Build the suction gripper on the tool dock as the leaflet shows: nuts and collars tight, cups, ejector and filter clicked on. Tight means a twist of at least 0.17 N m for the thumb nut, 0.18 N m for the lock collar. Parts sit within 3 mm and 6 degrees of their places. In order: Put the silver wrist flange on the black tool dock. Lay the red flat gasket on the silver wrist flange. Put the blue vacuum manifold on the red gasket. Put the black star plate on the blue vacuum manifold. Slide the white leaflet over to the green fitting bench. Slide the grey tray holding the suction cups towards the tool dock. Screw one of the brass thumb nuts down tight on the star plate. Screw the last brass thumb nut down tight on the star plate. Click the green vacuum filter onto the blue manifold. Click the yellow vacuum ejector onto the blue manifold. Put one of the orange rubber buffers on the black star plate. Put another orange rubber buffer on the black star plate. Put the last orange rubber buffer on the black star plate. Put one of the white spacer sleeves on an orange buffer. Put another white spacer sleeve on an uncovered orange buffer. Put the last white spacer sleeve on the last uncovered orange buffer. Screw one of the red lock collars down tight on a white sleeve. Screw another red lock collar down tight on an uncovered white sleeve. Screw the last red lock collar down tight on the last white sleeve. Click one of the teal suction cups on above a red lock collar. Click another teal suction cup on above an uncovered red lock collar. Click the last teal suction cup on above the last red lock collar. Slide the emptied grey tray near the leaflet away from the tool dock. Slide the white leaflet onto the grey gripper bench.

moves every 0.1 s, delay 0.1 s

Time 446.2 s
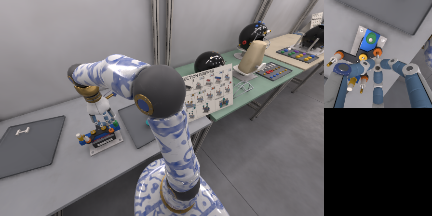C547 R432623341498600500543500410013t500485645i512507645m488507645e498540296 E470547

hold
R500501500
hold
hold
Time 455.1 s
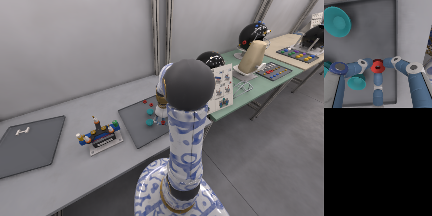C547 R500652362498600501495501400023t500481645i517509645m483510645e511539298 E470547

R479469491499493500500
R473473490500491500500
R469478489499490500500
R466482488499489500500
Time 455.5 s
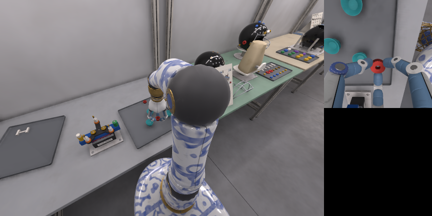C547 R489637358498600501507501400023t500481645i517509645m483510645e513537288 E470547

R465485489499489500500
R464487489500489500500
R464489489500489500500
R465488489499489501500
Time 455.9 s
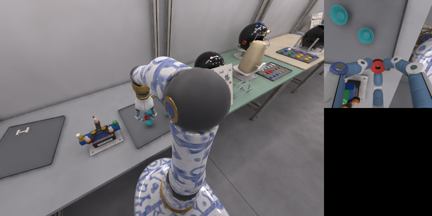C547 R476631354499600500521501402023t500481645i517509645m483510645e512537286 E470547

R466489490499489501500
R464489491500488501500i491496496m509493496
R463490491500488500500
R463491492500488500500
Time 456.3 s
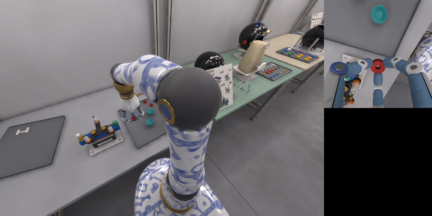C547 R458625349499600500540500408023t500481645i516510645m483510645e508537289 E470547

R463493491500488501500
R463495489499488501500
R464500488499489501500
R466505488500489501500
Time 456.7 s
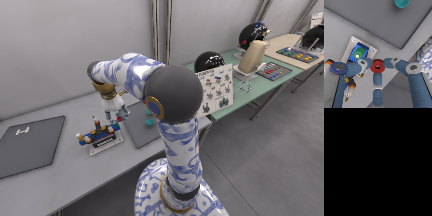C547 R444622345499600499554500416022t500480645i516510645m483509646e503539292 E470547

R474507490500491501500
R483506494500494501500
R491503498
hold
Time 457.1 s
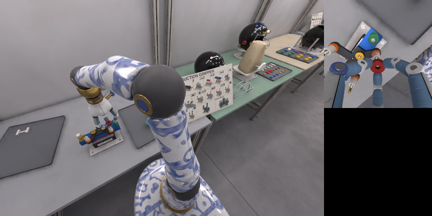C547 R432625340499600499565500424022t500480645i516510645m483509646e498540296 E470547

hold
Ri492496497m510495495
hold
hold
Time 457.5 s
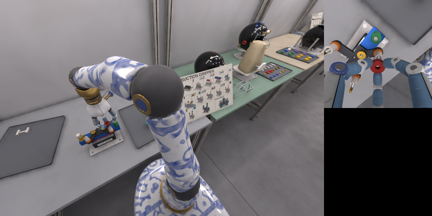C547 R431625340498600499565500424022t500481645i516510645m483509646e497541296 E470547

R501501499
R501503499
R500504499
R500504500
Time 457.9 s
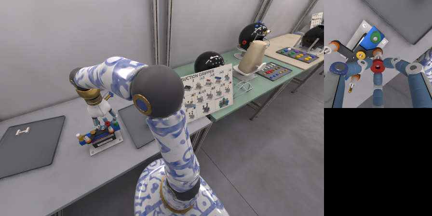C547 R431626340498600499565500424022t500481645i516510646m483510645e497541296 E470547

R500503500
R500503500
R500504500
R500505500
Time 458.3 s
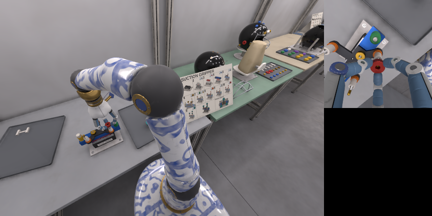C547 R431628340498600499565500424022t500481645i516510646m483510645e497541297 E470547

R500505500
R500504500
Rt500506498i492495496m510494495
hold
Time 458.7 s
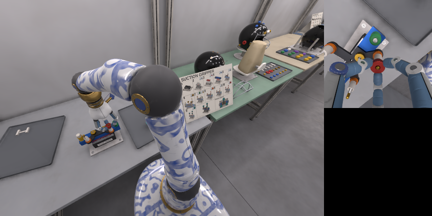C547 R431630340498600499565500424022t500481645i516510646m483510645e496541297 E470547

hold
R500502500
R501503500
R500503500
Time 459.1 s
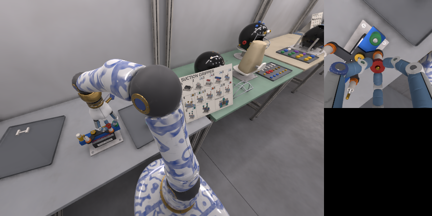C547 R431630340498600499565500424023t500480646i516509646m483509645e496541297 E470547

R500503500
hold
hold
hold
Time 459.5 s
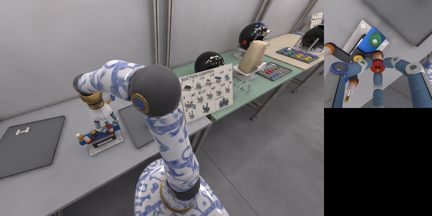C547 R431631340498600499565500424022t500480646i516509645m483509645e496541297 E470547

R500501501
hold
R500502501
R500503501
R500503500
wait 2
R500503501500523499500
R500503501500546499500
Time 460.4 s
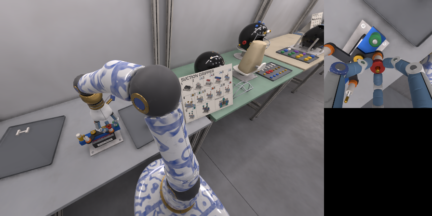C547 R431632340498600499562500422022t500481646i516509645m483510645e496541297 E470547

R500502501500554500500
R500502501500555500500m509493496
R500502501500555500500
R500502501500555500500
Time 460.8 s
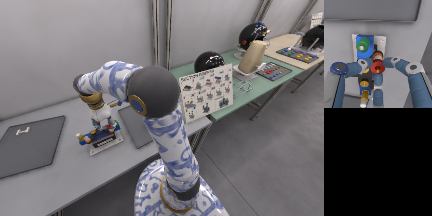C547 R432632341498600500497500400022t500481646i517509645m484510645e495541297 E470547

R501502501500555500500
R501502501499555500500
R501502501499555499500
R501502501500555499500i491497497m509492495
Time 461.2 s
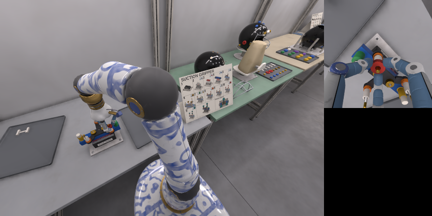C547 R432632341499600501419500442022t500481646i517509645m483510645e494541295 E470547

R500502500500555500500
R501502500500555500500
R501502500500555500500
R501502500500554500500
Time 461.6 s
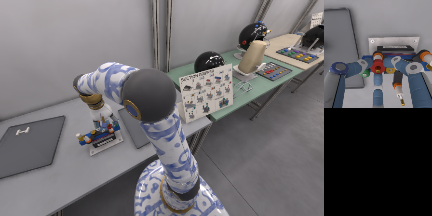C547 R433632340500600501402500521022t500481646i517509646m483510645e493541294 E470547

R501502500499554500500
R501502500499555500500e494501495
R500502500500555499500
R500502500500555499500
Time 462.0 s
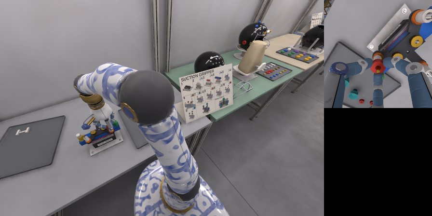C547 R433632339501600500440500580022t500481646i517509646m484510645e492541292 E470547

R500502500500555500500
R500502500500554500500
R500501500500554500500
R500501500500555500500
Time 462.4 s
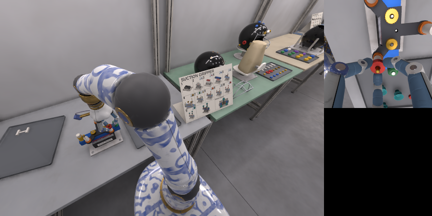C547 R432632339501600499518501598022t500480646i517509646m483509645e491541291 E470547

R500501500500555500500
R500501500500555500500
R500501500500555500500
R500502500500555500500
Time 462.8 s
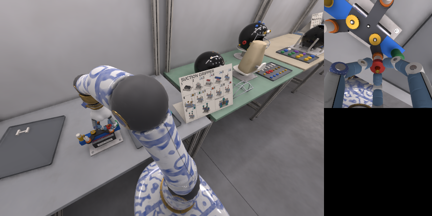C547 R431632339500600498584501554022t500480646i516509646m483509645e490541290 E470547

R500502500500556500500
R500502500500551499500
R500502500500532499500
R500501500500512500500
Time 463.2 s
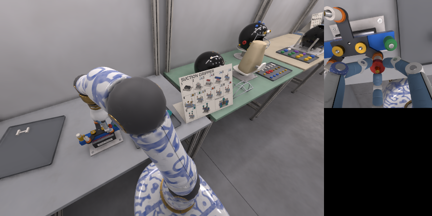C547 R431632340499600499597501477022t500480646i516509646m483509645e489542288 E470547

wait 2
Rt500505498i493498497m507495497
Rt500502499i498499499m502498499
Rt500499500i501500500m499500500
Rt500499500i501501500m499501500
Rt500498500i502501500m499501500
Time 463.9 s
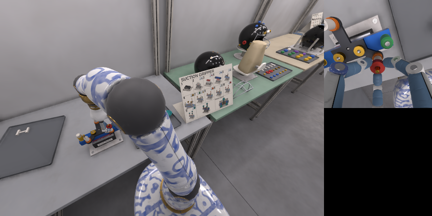C547 R431632340499600499594501467025t500479646i518509646m481510646e489542288 E470547

R500501500t500497500i502501500m498501500
Ri502501500
hold
R500500500500498500500t500499500i502502500m499501500
R500500500500492500500t500499501i502502501m499502501
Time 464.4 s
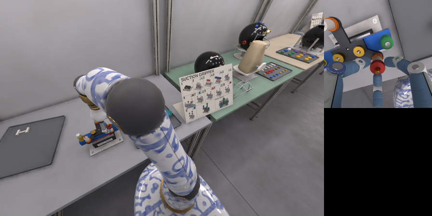C547 R431632340499600499594500467030t500476646i519511646m480511646e488542288 E470547

R500500500500483500500t500498501i502502501m498502501
R500500500500467500500i502501501
R500500500500453500500t500499500
R500500500500448500500
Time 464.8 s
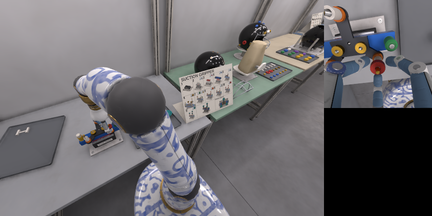C547 R431633340500600499600500495034t500474647i521513647m478512646e489542288 E470547

R500500500500446500500
R500500500500446500500
R500499500500445500500
R500499500500446500500
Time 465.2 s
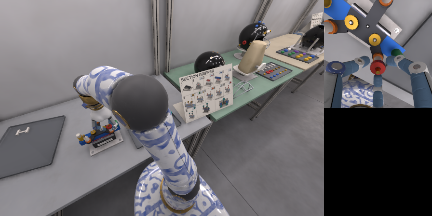C547 R432633339501600499573500569035t500474647i522513647m478513647e490541290 E470547

R501500501500446500500
R501500501499445500500
R500500500499447500500
R500500500500447500500
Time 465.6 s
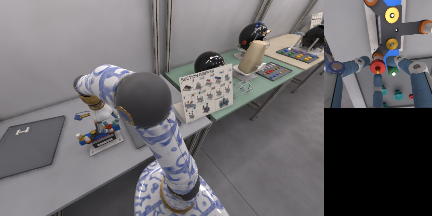C547 R432632339502600500498500600035t500474647i522513647m478513647e491541292 E470547

R500500500500446500500
R500500500500445500500
R500500500500445500500
R500499500500446500500e500500500
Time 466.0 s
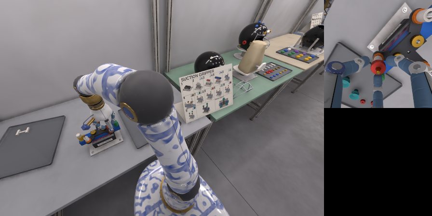C547 R433633340501600501426500567035t500474647i522513647m478513647e493541293 E470547

R500500500500446500500
R500500500500445500500
R501500500500446500500
R500500500500445500500
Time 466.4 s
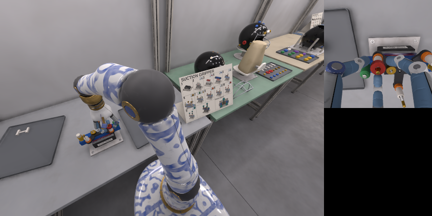C547 R433633340500600502400500491035t500474647i522513647m478513647e493541294 E470547

R500500500500446500500
R500500500500446500500
R500500500500446500500
R500499500500446500500
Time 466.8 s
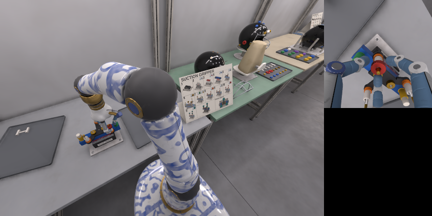C547 R432633341499600501447500415035t500474647i522513647m478513647e494541296 E470547

R500499500500446500500
R501500500500445500500
R501500500500450500500
R500500500500469500500
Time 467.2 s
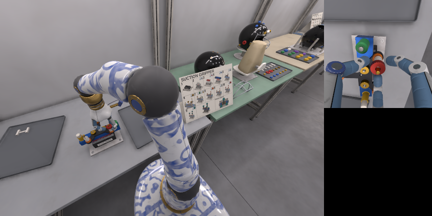C547 R432633340499600500526500404035t500474647i522513647m478513647e495541297 E470547

R500500500500489500500
hold
Rt500503500i497499500m502499500
Rt500505500i495498500m504498500
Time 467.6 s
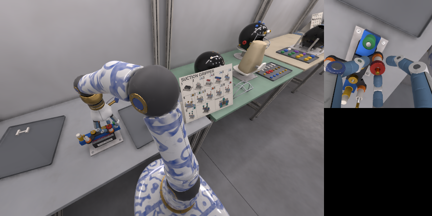C547 R432633340499600499544500410035t500474647i522513647m478513647e496541298 E470547

Rt500505500i495497500
Rt500504500m504498500
Rt500504498i496497498m504498498
Rt500507497i492495496m508495496
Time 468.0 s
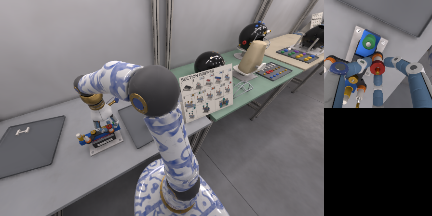C547 R432633340499600499544500410026t500479647i518510647m481511647e496541298 E470547

R500499500500504500500t500508497i491495496m509495496
R500499500500523500500i491495496
R500499500500544500500t500505498i493497497m507496497
R500499500500553500500i492496497
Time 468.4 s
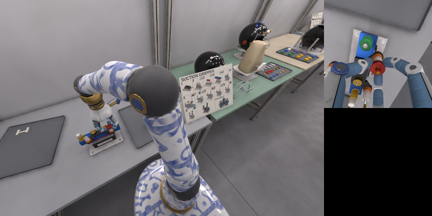C547 R432633340499600500521500402023t500481646i517509646m483511646e495541297 E470547

R500499500501554500500t500506497i491496496m508494496
R500499500500555500500t500507497i489495495
R500499500500555500500t500508497m509493496
R500499500500554500500
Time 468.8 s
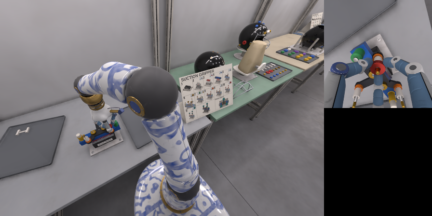C547 R432633340499600501442500419023t500481646i517509646m483510646e495541296 E470547

R500499500500555500500
R501499501500554500500t500507497
R501499501500555500500i490496495m508494496
R500500500500555500500t500506497i491496496m507494496
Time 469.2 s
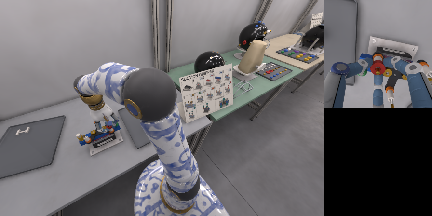C547 R433633340500600502401500487023t500481646i517509646m483510646e494541295 E470547

R500500500500555500500i491497496e495501494
R500499500500555500500t500505498m506495497
R501499500500555500500t500506498i490496496m507494496
R501499500500554500500t500507497i490495495m509494495
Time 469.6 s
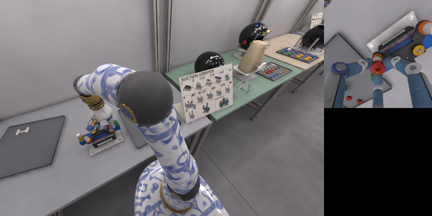C547 R433633339501600501431500573023t500481646i517510646m483510646e492541292 E470547

R501499500500555500500i489495495
R500499500500555500500i490495495
R500499500500555500500m508494496
R500499500500555500500
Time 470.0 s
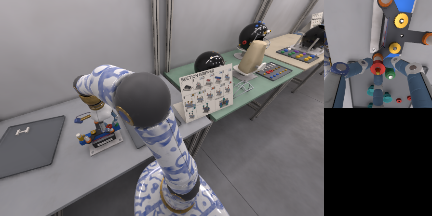C547 R432633339502600500497500600023t500481646i517509646m483510646e491541291 E470547

R500498500500555500500
R500498500500555500500
R501499500500555500500
R501499499500555500500
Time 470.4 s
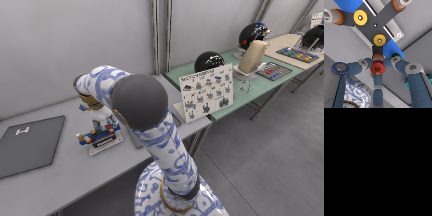C547 R432633339501600498572501569023t500481646i517509646m483510646e490542290 E470547

R500499500501551500500
R500499500501532500500
R500498500500512500500
Rt500506497i491496496m508494496
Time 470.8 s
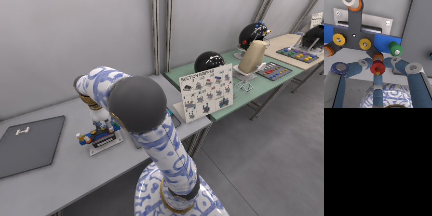C547 R431633340500600499599500517023t500481646i517509646m483510646e489542289 E470547

Rt500505498i492497497m506495497
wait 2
Rt500503499i496498498m503498498
Rt500500499i500499500m501500500
Rt500499500i501500500m499500500
Rt500498500i501501500m499500500
Rt500498500i502501499m498501499
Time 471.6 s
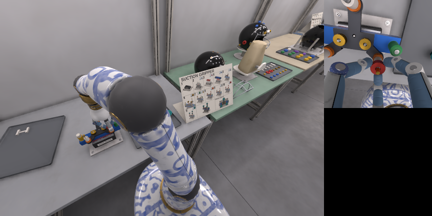C547 R431632340500600498599500517025t500480646i518510647m482511647e489542289 E470547

Rt500497500i502502500m498501500
Rt500497500i503502500m497502500
Rt500497500i503502500
hold
hold
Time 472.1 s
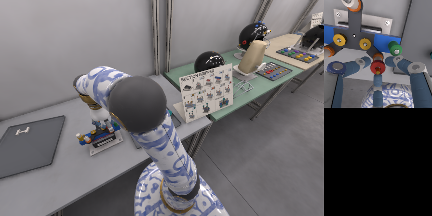C547 R431632340500600498599500517034t500475646i521512646m478513646e489542289 E470547

R500500500500487500500
R500500500500465500500
R501500500500450500500
R501500500500446500500
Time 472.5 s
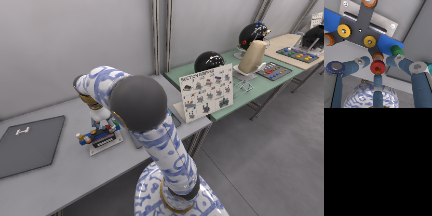C547 R431632339501600498587500550035t500475646i522513646m478513646e490542290 E470547

R500500500500446500500
R499500500500446500500
R500499500500445500500
R500499500500446500500t500499500
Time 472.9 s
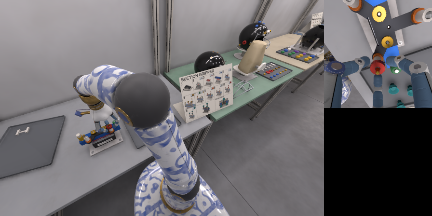C547 R432632339502600500523500597035t500475646i522513646m478513646e491541291 E470547

R500500500499445500500
R500500500499445500500
R500500500500445500500
R501500499500445500500
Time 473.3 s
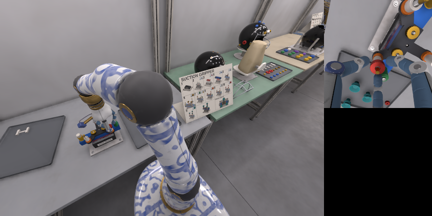C547 R433632339502600500443501582035t500474646i522513646m478513646e492541293 E470547

R501500499500446500500
R500500500500446500500e500499500
R500500500500445500500
R500500500500445500500
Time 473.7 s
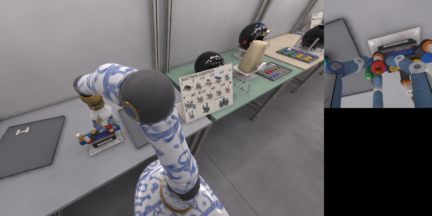C547 R433633340500600502401500514035t500474646i522513646m478513646e493541293 E470547

R500500501500445500500
R500500501500445500500
R500500500500445500500
R500499500500445500500
